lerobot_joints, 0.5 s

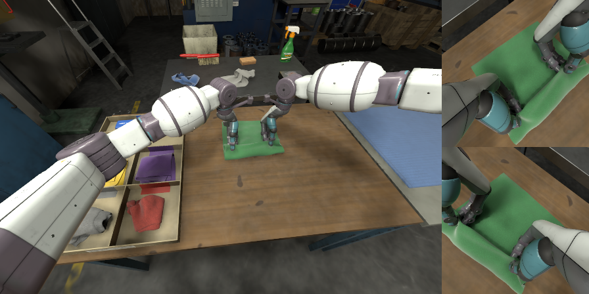R joints 114 49 -111 87 98 -68 28, 688 -284 832, -65 0 -76, 75 17 -64, 0, tips 23 49 152, 30 71 155, 6 67 153. L joints 88 14 -72 80 69 -92 52, 679 -110 834, -65 0 -76, -74 18 64, 0, tips 20 -46 153, 33 -66 155, 6 -67 155. Torso joints 459. Base. Head -6 50. Camera 204 -7 1411, 63 -6 -77, -10 -100 0
{"right_j1.pos": 113.8, "right_j2.pos": 49.1, "right_j3.pos": -110.9, "right_j4.pos": 87.4, "right_j5.pos": 97.6, "right_j6.pos": -67.6, "right_j7.pos": 27.9, "right_grip.pos": 0, "right_thumb_x.pos": 23.3, "right_thumb_y.pos": 49.0, "right_thumb_z.pos": 152.1, "right_index_x.pos": 30.0, "right_index_y.pos": 71.4, "right_index_z.pos": 154.9, "right_middle_x.pos": 5.7, "right_middle_y.pos": 67.5, "right_middle_z.pos": 153.0, "left_j1.pos": 87.7, "left_j2.pos": 14.4, "left_j3.pos": -71.6, "left_j4.pos": 79.8, "left_j5.pos": 68.6, "left_j6.pos": -91.7, "left_j7.pos": 52.0, "left_grip.pos": 0, "left_thumb_x.pos": 20.0, "left_thumb_y.pos": -45.8, "left_thumb_z.pos": 153.5, "left_index_x.pos": 33.1, "left_index_y.pos": -65.5, "left_index_z.pos": 154.9, "left_middle_x.pos": 5.8, "left_middle_y.pos": -66.9, "left_middle_z.pos": 155.0, "t1.pos": 458.6, "forward.pos": 0.0, "left.pos": 0.0, "turn_left.pos": 0.0, "pan.pos": -5.7, "tilt.pos": 50.5}

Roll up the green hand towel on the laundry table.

{"right_j1.pos": 115.7, "right_j2.pos": 55.4, "right_j3.pos": -112.8, "right_j4.pos": 99.4, "right_j5.pos": 80.3, "right_j6.pos": -54.1, "right_j7.pos": 38.9, "right_grip.pos": 12, "right_thumb_x.pos": 21.2, "right_thumb_y.pos": 39.1, "right_thumb_z.pos": 153.4, "right_index_x.pos": 30.2, "right_index_y.pos": 75.9, "right_index_z.pos": 154.6, "right_middle_x.pos": 5.6, "right_middle_y.pos": 75.9, "right_middle_z.pos": 154.8, "left_j1.pos": 87.3, "left_j2.pos": 18.3, "left_j3.pos": -74.9, "left_j4.pos": 92.1, "left_j5.pos": 53.7, "left_j6.pos": -85.3, "left_j7.pos": 59.7, "left_grip.pos": 11, "left_thumb_x.pos": 22.0, "left_thumb_y.pos": -40.4, "left_thumb_z.pos": 153.1, "left_index_x.pos": 28.4, "left_index_y.pos": -76.2, "left_index_z.pos": 153.8, "left_middle_x.pos": 5.6, "left_middle_y.pos": -75.1, "left_middle_z.pos": 154.4, "t1.pos": 459.1, "forward.pos": 0.0, "left.pos": 0.0, "turn_left.pos": 0.0, "pan.pos": -5.7, "tilt.pos": 50.4}
